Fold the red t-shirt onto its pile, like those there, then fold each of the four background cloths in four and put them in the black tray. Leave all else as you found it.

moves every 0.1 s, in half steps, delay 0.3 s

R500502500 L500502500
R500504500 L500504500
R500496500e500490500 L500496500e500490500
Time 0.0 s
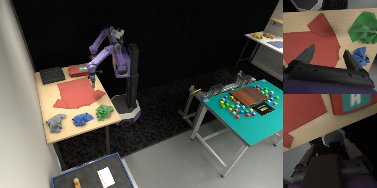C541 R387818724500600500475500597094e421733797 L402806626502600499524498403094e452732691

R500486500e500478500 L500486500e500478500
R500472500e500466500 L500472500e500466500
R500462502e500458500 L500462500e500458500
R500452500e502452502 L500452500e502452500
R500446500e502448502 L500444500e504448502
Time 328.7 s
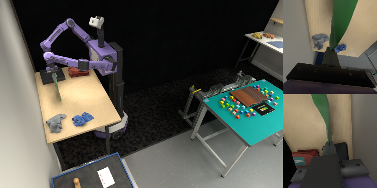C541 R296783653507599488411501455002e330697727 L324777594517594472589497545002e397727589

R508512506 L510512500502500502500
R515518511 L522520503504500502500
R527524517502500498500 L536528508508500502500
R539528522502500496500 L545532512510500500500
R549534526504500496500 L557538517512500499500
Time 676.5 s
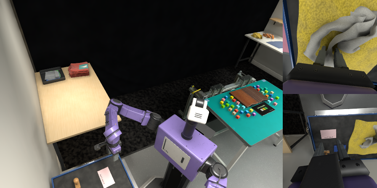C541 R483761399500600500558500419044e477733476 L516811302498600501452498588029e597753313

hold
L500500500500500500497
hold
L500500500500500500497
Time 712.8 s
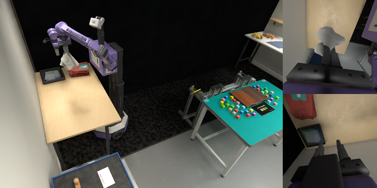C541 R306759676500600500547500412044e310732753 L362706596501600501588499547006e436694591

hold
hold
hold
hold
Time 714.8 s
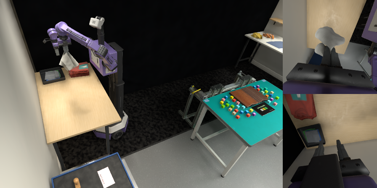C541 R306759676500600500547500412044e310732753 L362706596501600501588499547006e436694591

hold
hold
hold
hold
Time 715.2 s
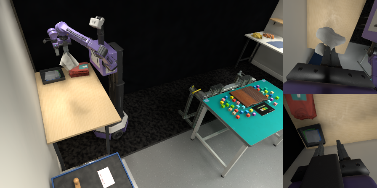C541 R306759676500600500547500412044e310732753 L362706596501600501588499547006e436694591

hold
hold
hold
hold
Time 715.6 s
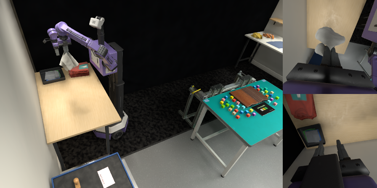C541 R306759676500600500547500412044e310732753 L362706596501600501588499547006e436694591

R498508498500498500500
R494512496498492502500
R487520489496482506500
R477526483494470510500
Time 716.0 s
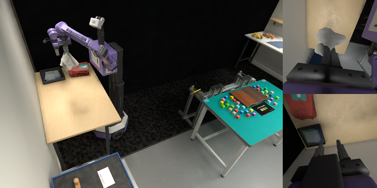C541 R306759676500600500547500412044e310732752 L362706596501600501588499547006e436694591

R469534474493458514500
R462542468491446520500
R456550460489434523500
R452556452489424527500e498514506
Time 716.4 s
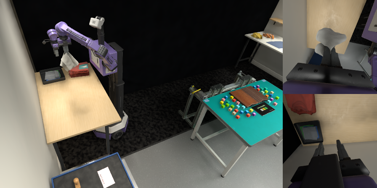C541 R302762673495600497560500420044e310733752 L362706596501600501588499547006e436694591

R451560443488414531500
R453562436488404537500
R458564428486396541500
R464564422486390547500
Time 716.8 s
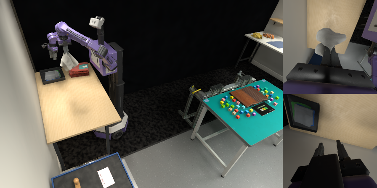C541 R293770664484598486588508454044e309736752 L362706596501600501588499547006e436694591

R472564419485386551500e498528508
R484562415485382559500e498528506
R498558414483380565500e500524510
R514552415480380571500
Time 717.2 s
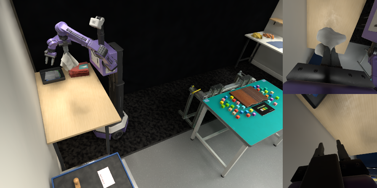C541 R285780649474590465594532514044e308741752 L362706596501600501588499547006e436694591

R528546419478382575500
R542542426476386581500
R555536435472390585500
R567528445466398586500
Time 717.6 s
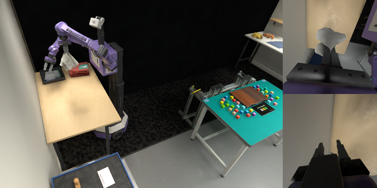C541 R287788632475575438543566562044e308745753 L362706596501600501588499547006e436694591

R574520456462406586500
R582516468458414586500
R585510478456424584500e502522504
R587506490452432580500
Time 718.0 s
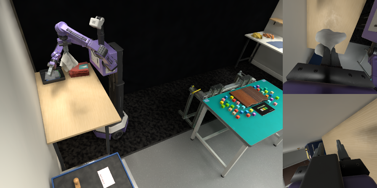C541 R300791621490552415465578552044e308751754 L362706596501600501588499547006e436694591

R586502500452442574500e502524506
R582498508451452568500e502518506
R573496514453462560500e504520508
R563494517455468554500e502514502
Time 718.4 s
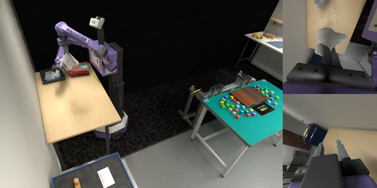C541 R316791619510527404416555507044e308754755 L362706596501600501588498547006e436694592

R557494521460474546500e502510502
R547496520466480536500
R537498518473486527500
R527500513479490519500
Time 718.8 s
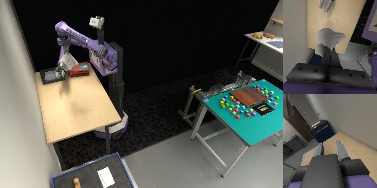C541 R329790622524507403405521477044e309757756 L362706596501600501588498547006e436694591

R518502509487494511500
R508502502494498506500
hold
R500506500
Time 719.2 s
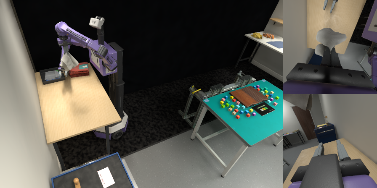C541 R334789625531497405405503469044e309759756 L362706596501600501588499547006e436694591

hold
hold
hold
hold
hold
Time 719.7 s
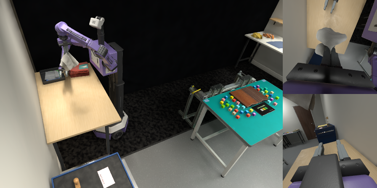C541 R335788625531497405405502469044e309759757 L362706596501600501588499547006e436694591

hold
hold
hold
hold
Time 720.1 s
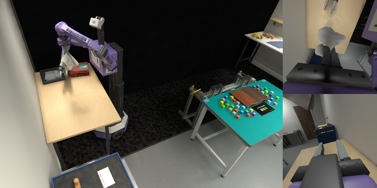C541 R335788625531497405405502469044e309759757 L362706596501600501588499547006e436694591

hold
hold
hold
hold
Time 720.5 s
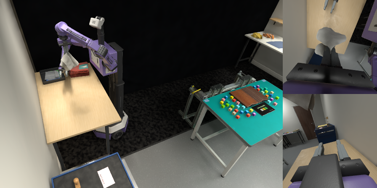C541 R335788625531497405405502469044e309759757 L362706596501600501588499547006e436694591

hold
hold
hold
hold
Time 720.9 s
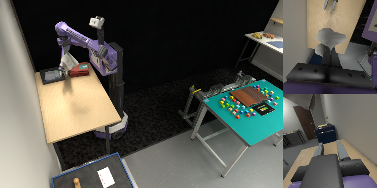C541 R335788625531497405405502469044e309759757 L362706596501600501588499547006e436694591

hold
hold
hold
hold
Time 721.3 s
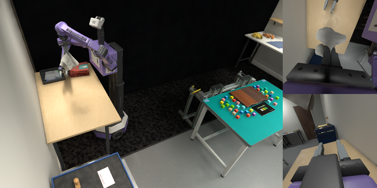C541 R335788625531497405405502469044e309759757 L362706596501600501588499547006e436694591

hold
hold
hold
hold
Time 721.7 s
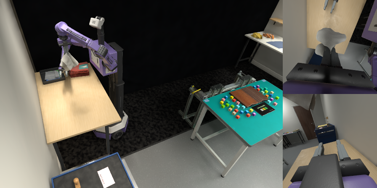C541 R335788625531497405405502469044e309759757 L362706596501600501588499547006e436694591

hold
hold
hold
hold
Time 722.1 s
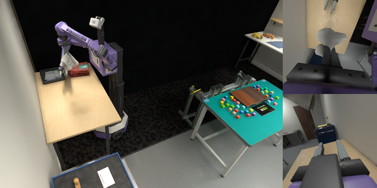C541 R335788625531497405405502469044e309759757 L362706596501600501588498547006e436694591

hold
hold
hold
hold
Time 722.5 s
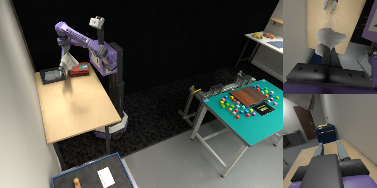C541 R335788625531497405405502469044e309759757 L362706596501600501588499547006e436694591

hold
hold
hold
hold
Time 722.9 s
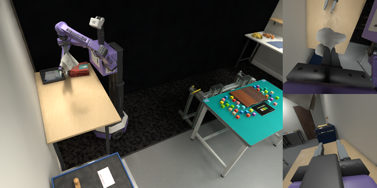C541 R335788625531497405405502469044e309759757 L362706596501600501588499547006e436694591

hold
hold
hold
R500508502498498500496 L500508502500496500500
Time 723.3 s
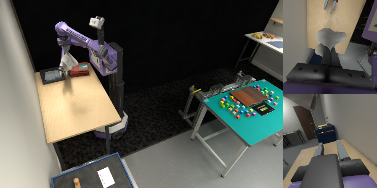C541 R335788625531497405405502469044e309759757 L362706596501600501588499547006e436694591

L500510504500490500500
R502508502496498500500 L500514506500482500500
R504508500496498498500 L500516508500478500500
R508510500494498498500 L500518510500472500500
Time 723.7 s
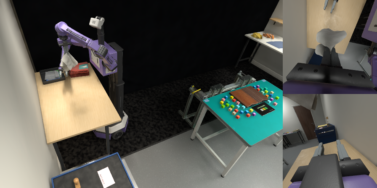C541 R335789625531496405405502468040e309759756 L362707597501600501588498548006e436694591

R508510500492496496500 L499520512500468500500
R508512500492496496500 L497520512500466502500
R508512500492496496500 L497520512500466502500
R508510500492496498500 L497520512500464500500
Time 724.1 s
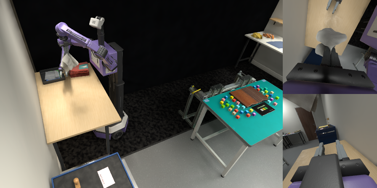C541 R335789625533493406406502467040e309761756 L362709598501600501580498560006e436695589

R508510500492496498500 L499520512502464500500
R506510500494496496500 L499522512502464500500
R506512500494496496500 L499522512500466500500
R508510500494496498500 L499522514500466500500
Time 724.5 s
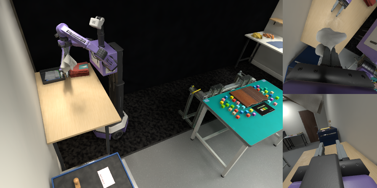C541 R337790625535488407406503465040e309762754 L362711600500600501565499576006e435697587

R508512500492496498500 L497522514500466500500
R508510500492498498500 L497522514500464500500
R508512500492498496500 L497522512500464500500
R508510500492496496500 L500522510500466500500
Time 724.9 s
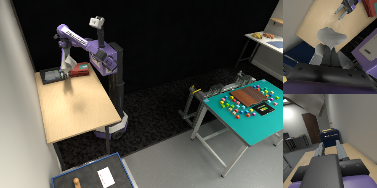C541 R338791625537484408407503462040e309764753 L362714602500600502547499588006e434699585

R508512500492496498500 L500520510500466500500
R506510500492496498500 L499520512500466500500
R506512500492496498500 L497520512500464500500
R506510500492496496500 L497522514500464500500
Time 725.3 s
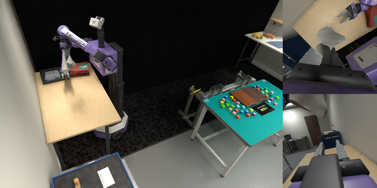C541 R339791625538478410408503460040e309766751 L362717605499600501527499596006e433701583

R508510500492496498500 L497522514502466500500
R508510500492498498500 L497522514502466500500
R508510500494498498500 L499522512500466500500
R506510500494496498500 L499522512500464500500
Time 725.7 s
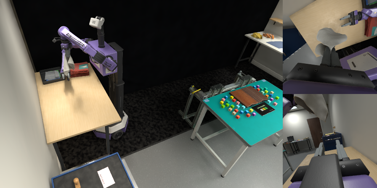C541 R341792626540473412409503458040e309769749 L362719607499600501506499600006e432703582

R506510502492496498500 L499520514500464500500
R508512502492496496500 L497520512500466500500e487518489
R508510500492496496500 L497520512500466500500
R506510500492498498500 L498520510500468500500
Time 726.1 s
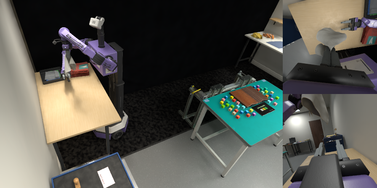C541 R342793626541469414410502456040e309771747 L362722610499600501485498599006e430705580

R506510500494498498500 L500518508500472500500
R506510502496498498500 L500516508500478500500
R504508500496498500500 L500512506500482500500
L500510504
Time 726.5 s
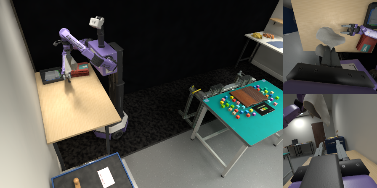C541 R343793626542464417411502454040e309773746 L362725612498600501465499594006e428708579

R502506500
hold
hold
hold
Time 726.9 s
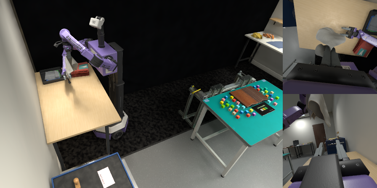C541 R344794626543462418411501454040e309774745 L362726613498600501456499590006e428709579

hold
hold
hold
hold
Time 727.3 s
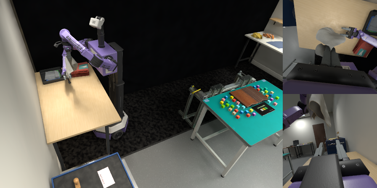C541 R344794626543462418411501453040e309774745 L362726613498600501456499590006e428709579

hold
hold
hold
hold
